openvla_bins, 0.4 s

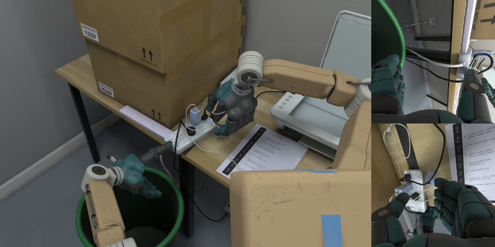R 135 -7 1091, -16 55 82, 61 71 -35, 63, tips 0 -76 181, 43 13 184, 14 13 184, -14 13 184, -43 13 184. L -104 163 1164, 64 -3 77, 37 -86 -35, 156, tips 0 97 180, 43 -93 183, 14 -93 183, -14 -93 183, -43 -93 183. Camera 1632, -1 -72 -69

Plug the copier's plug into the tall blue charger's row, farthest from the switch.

125 137 136 129 132 132 106 128 128 128 128 128 128 128 128 128 128 128 128 128 128 128 128 128 128 128 128 128 255 128 128 128 128 128 128 128 128 128 128 128 128 128 128 128
